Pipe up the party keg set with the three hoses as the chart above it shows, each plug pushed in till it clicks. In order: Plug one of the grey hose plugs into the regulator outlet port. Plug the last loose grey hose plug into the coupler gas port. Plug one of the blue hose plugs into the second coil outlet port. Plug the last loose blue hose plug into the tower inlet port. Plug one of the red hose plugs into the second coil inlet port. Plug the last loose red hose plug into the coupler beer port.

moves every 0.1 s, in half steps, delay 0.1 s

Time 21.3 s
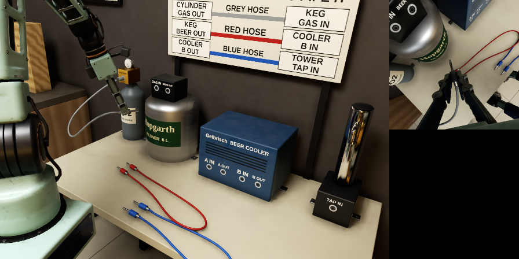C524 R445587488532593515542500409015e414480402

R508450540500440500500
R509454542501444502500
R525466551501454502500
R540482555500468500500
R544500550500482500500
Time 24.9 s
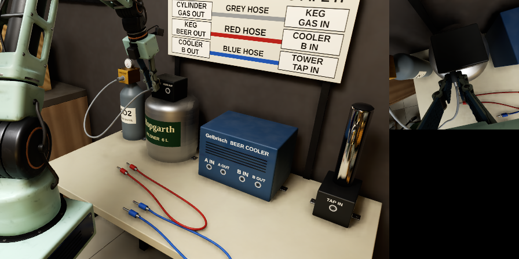C524 R466576516520593530583500444015e427486415

hold
hold
R497498495498500501517
hold
hold
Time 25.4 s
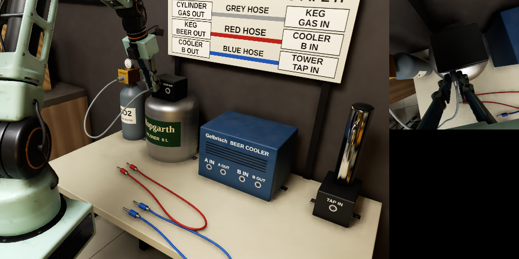C524 R466576515519593530583501444021e427486415

hold
R499498498
R495478489
R489460473499496498500
R484472441499480498500
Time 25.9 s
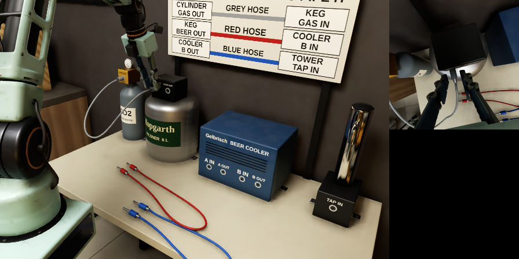C524 R465573514519593530583501445032e427485413

R484500412500464500500
R493532398501454502500
R498554395500446500500
R499566392498442501500
R499568392498442501500
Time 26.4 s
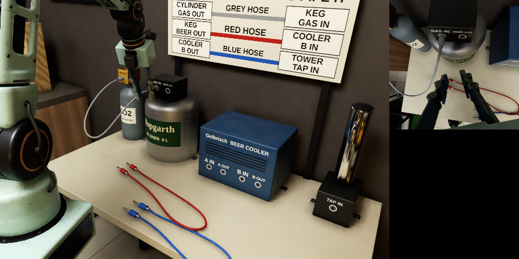C524 R462579489507593536598500481032e428476393

R500568393497442499500
R500570393497440499500
R501568395498442501500
R501566395498442501503
R501564395499442498503
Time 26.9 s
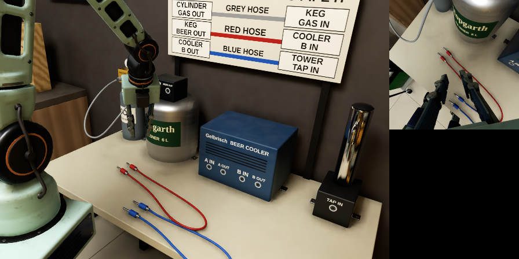C524 R463598460487593534594500534032e431474383

R499568389499440498497
R498568395497442499500
R500572403497446499500
R501580424497456499500
R503586447499468498500
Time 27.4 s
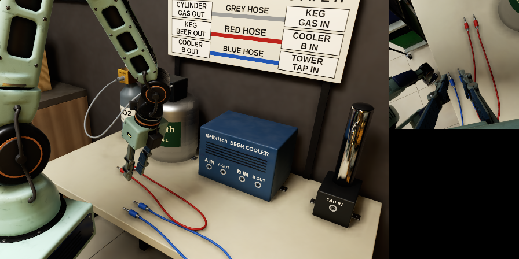C524 R462617432472593524565500576030e441476386

R502576472499482498500
R498558487
R499530496
R500508500
hold
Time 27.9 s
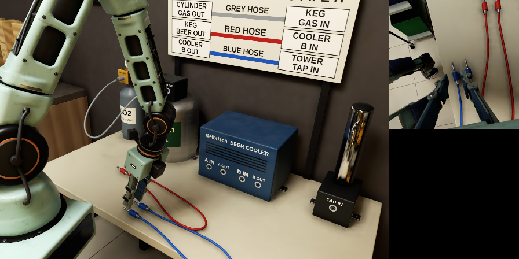C524 R463632426470593520556500583030e457484395

R500500500
R500504500
R502524499
R503544501
R503550501
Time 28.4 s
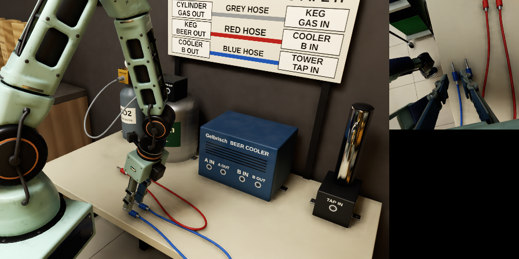C524 R463635426470593520556500583030e458485396

R501544497
R501524497
hold
hold
R500500500500498500470
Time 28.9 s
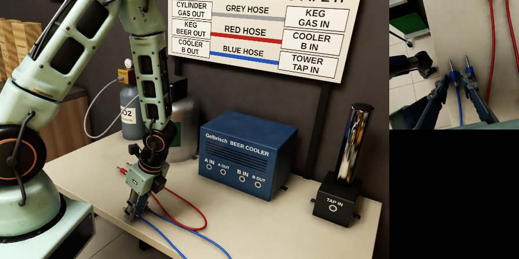C524 R463643426470593520556500583030e468492399

hold
hold
hold
hold
hold
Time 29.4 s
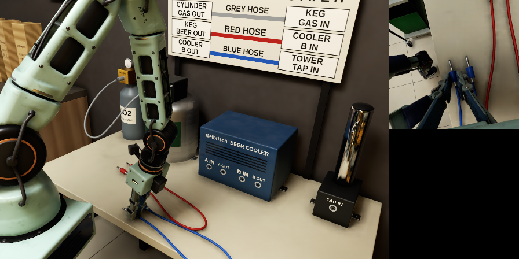C524 R463643426470593520555500583015e468492399

R500496500
R500476500
R500452500
R501440497
R501446497
R500470500
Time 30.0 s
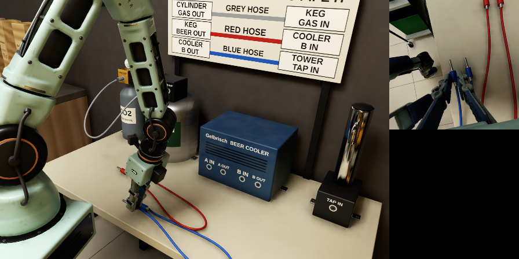C524 R463634426471593520556500583015e459485396

R500492500
R500500500
hold
R503498501500502500500
R518486512500512500500
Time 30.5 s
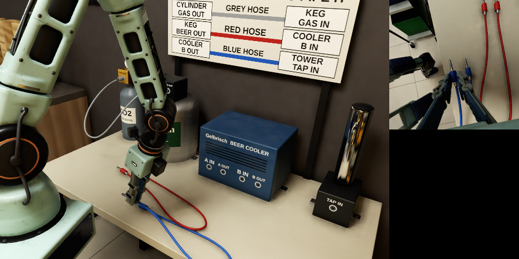C524 R463630426470593520556500583015e455483394

R536470524500522500500
R559452537500536500500
R578442546500548500500
R591440549500556500500
R596446546500562500500
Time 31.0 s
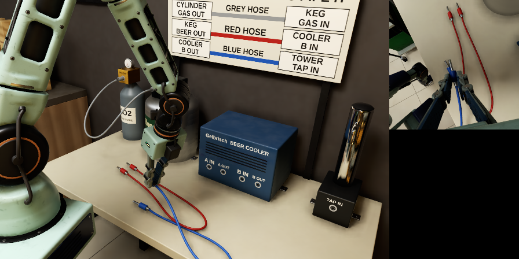C524 R478619435477593528579501562015e450480391

R599458535502564499500
R599470525502564499500
R596490510500562500500
R597510497499562498500
R596536481501562497500
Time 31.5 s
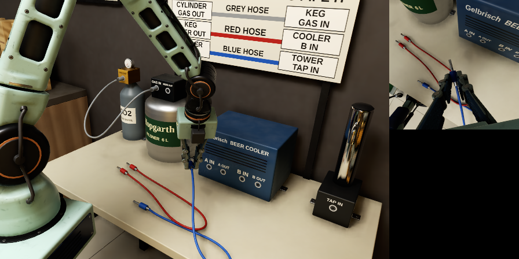C524 R504611441496593535600501508015e451481392

R596554466501562497500e547530531
R596564459501562497500
R592566464499560498500
R586556485499546498500
R576542511499530498500
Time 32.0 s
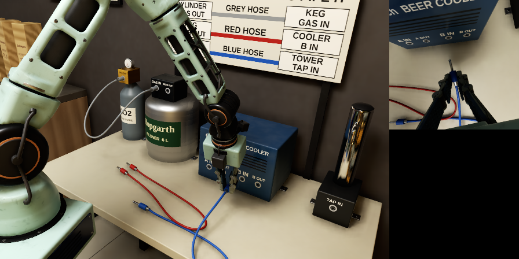C524 R530626433516594532588501453015e464490400

R560530527499516498500
R540520531
R521510520
R506504508502500499500
hold
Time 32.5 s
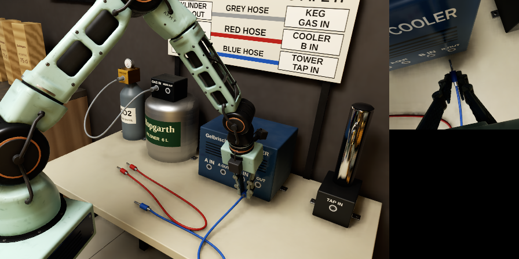C524 R542632439520594529583500444015e472500409

hold
R515500504
R531500510
R530500516
R521500520
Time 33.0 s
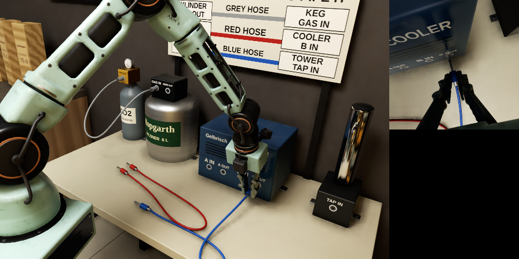C524 R546632440519593530583501444015e474501409

R515500521
R515500521
R515498526
R516496528
R517496529
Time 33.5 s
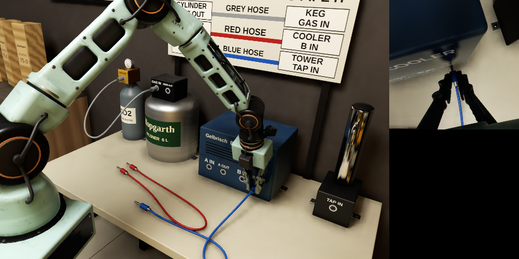C524 R550632446519594529583501444015e475505413

R519496531
R515496526
R510496515
R502496503
R497498495e495490493
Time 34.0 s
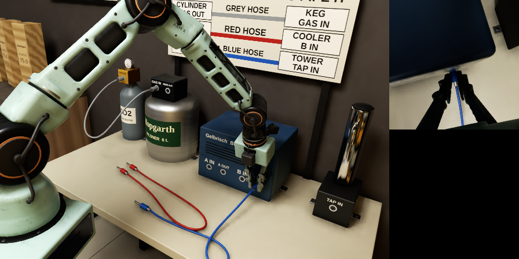C524 R552632448518594529583501444015e475508416

R494498495e495492496
hold
hold
R497498495498500501517
hold
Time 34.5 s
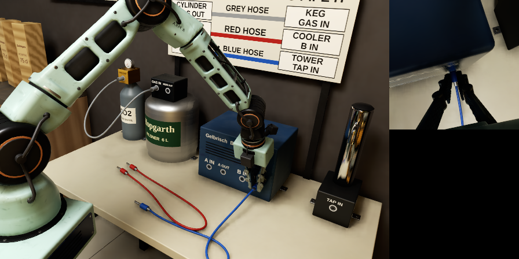C524 R552632448520593530583500444015e475507415

hold
hold
hold
hold
R494488495
R487466485500498500500
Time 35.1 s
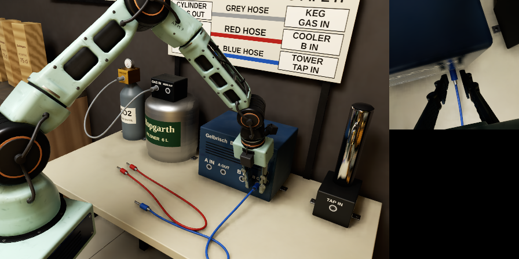C524 R551632447520593529583500444032e474507415

R465450478500488500500
R434448475500472500500
R409462477500456500500
R394480483500446500500
R387494487499440503500
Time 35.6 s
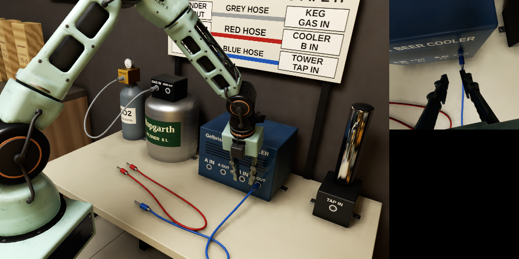C524 R538621442515593533592499461032e467494406

R384496487499438503500
R386496486499438503500
R384498487498438501500
R387498490498438501503e468480485
R388494492499438503500e468482488
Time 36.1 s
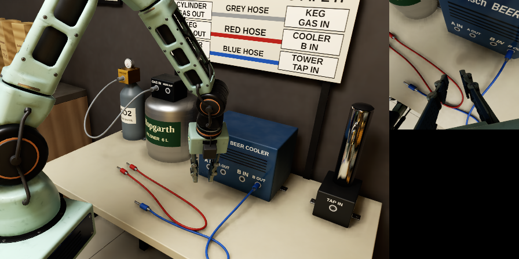C524 R507620438495593535599499516032e459485395

R391494489499440503500e469484487
R395498484499440503496
R401514485498442501500
R416540490498452501500
R437558492499464503500
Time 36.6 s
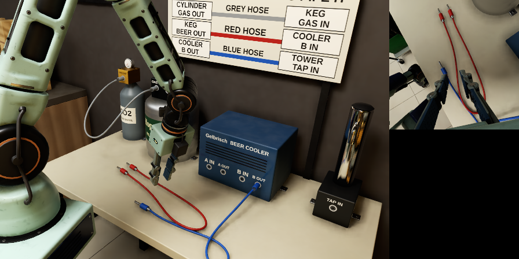C524 R479620435477594527575499566031e451481392

R468560495499482503500
R492542498500494500500
R500518500
R502504499
hold
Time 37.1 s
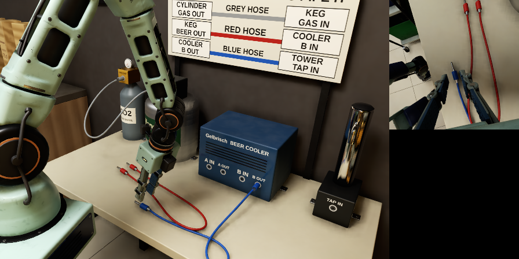C524 R470631434472594522562500578031e458486398

hold
hold
R499524503500496500500
R498548504500494500500
R498552504
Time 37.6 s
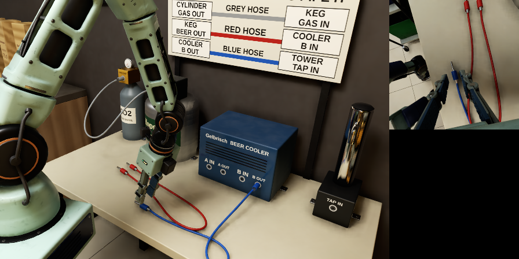C524 R470635434472594521561500579031e460487399

R498542501
R500524500
R500508500500500500500
R500500500
R500500500500500500469
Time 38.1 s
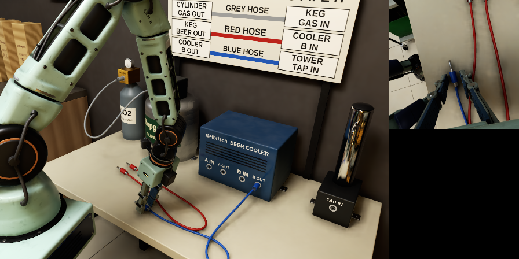C524 R470643434471594521560500580031e468493402

hold
hold
hold
R500496500
R500476500
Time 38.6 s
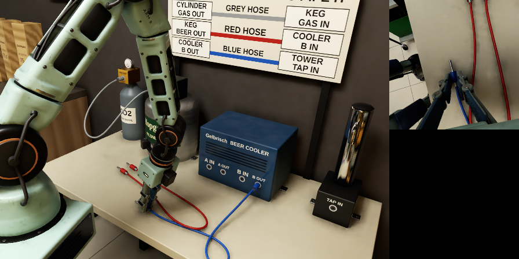C524 R470643434472594521560500580015e468493402

R500454500
R500442500e447464486
R499446503e449468486
R499468503
hold
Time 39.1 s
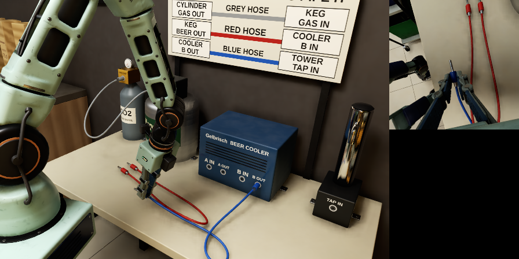C524 R470630435472594521560500580015e458486398

hold
R502500499
hold
hold
hold
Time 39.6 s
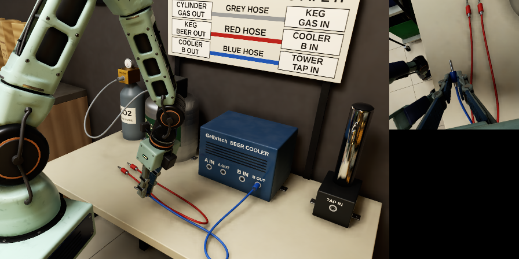C524 R470630434471593521560500580015e457485398

R523488499500504500500
R549474498500510500500
R578456493500516500500
R595446491500520500500
R610440488500522500500
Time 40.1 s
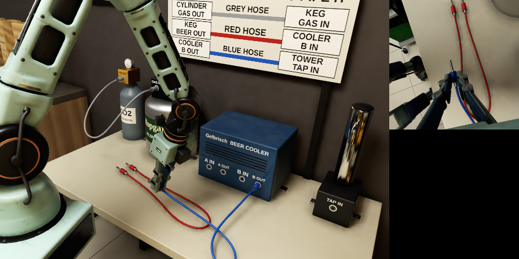C524 R482623434474593524567500574015e457484395

R620438488500524500500
R622444487500528500500
R624450483500532500500
R628460478500538500500
R629470473501542497500e539524505
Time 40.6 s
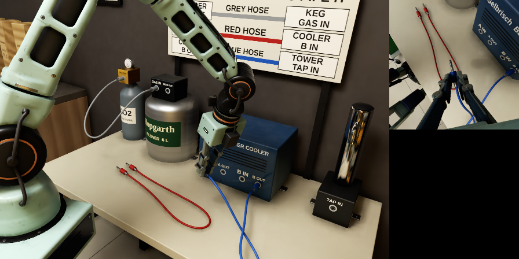C524 R515607430480593530584501554015e461485392

R627488469501548497500
R626504465501554497500
R624528459501558497500
R618548453501562497500
R612562451499564498500
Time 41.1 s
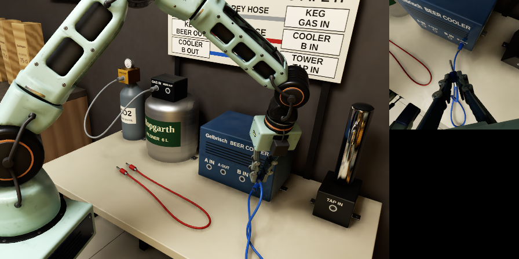C524 R549608420496593535600501509015e475495393

R607566447499564498500
R602570450501564497500e553560507
R596568456501560497500e548564511
R589558481498546497500
R581546505498532497500
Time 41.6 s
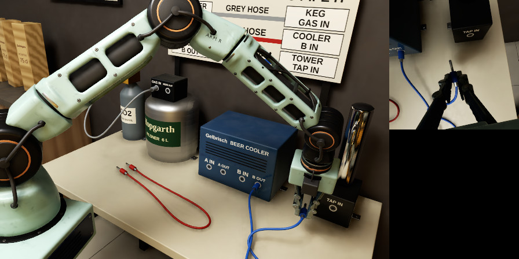C524 R577626407515594532588502453015e491511394

R563530525501516497500
R545520530501506497500
R522508519
R506502508
hold
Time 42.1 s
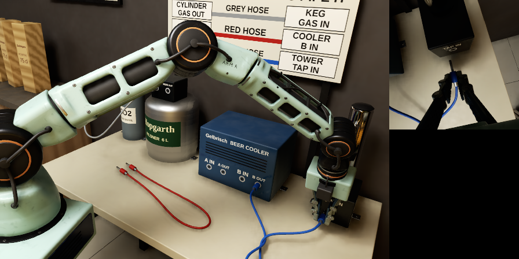C524 R590632412520594530583500444015e498525397

hold
R500500500
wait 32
R503500501
R518502502
R532504507
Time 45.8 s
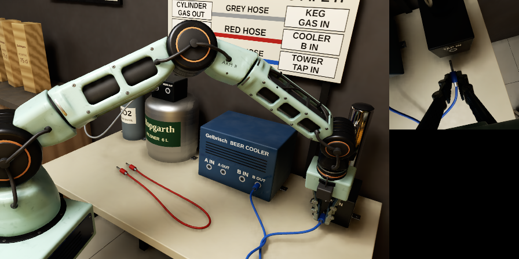C524 R590632413520593530583500444015e498525397

R532504512
R524500518
R519498521
R519500524
R520498525
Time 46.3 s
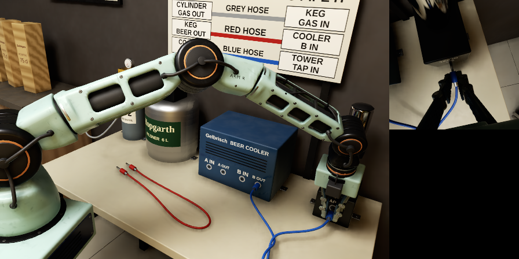C524 R597632417519594530583501444015e502533397

R520498525
R522498529
R522498529502502496500
R520498525
R512498514
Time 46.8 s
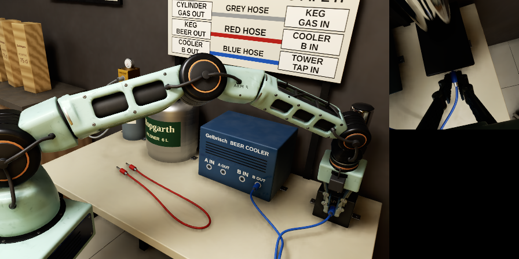C524 R600632421518594529583501444015e504540398

R505500504
R501500497
R499500496
R499500496
hold
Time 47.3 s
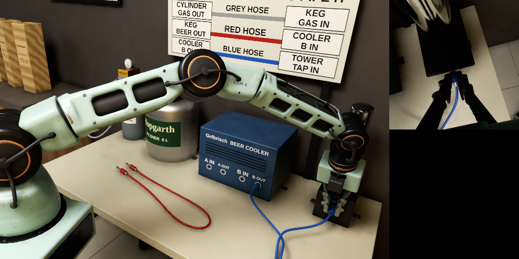C524 R600632421520593530583500444015e503538398

hold
R499500496500500500517
hold
hold
hold
hold
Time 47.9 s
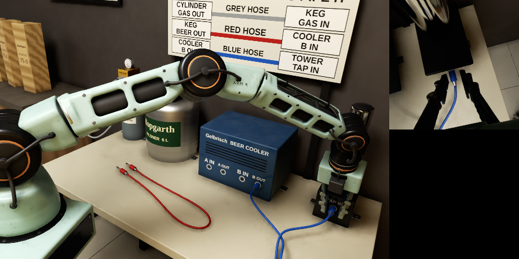C524 R600632421520593530583500444032e503538398

hold
R495488496
R489466488
R467450494500494500500
R434452509500484500500e457420519
R405462531500476500500
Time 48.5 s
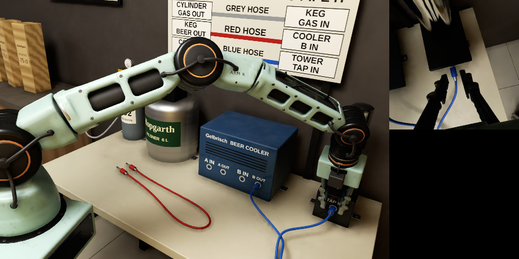C524 R597626419520593530584500445032e501530398

R389476544498472501500
R382490554499468503500
R380498558499466503500
R381502559499466503500e446450517
R382504558501466502500e450458515
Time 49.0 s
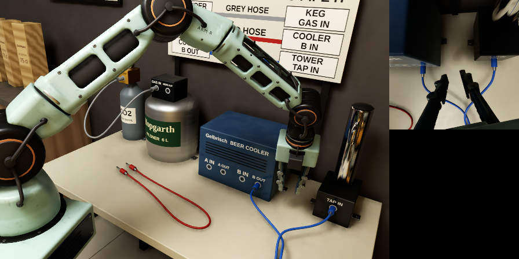C524 R568620431512593535595499469032e485508403

R386502556501466502500
R387498558499468503500
R386494560499468503500
R383494563501466502500
R382496561500466500500
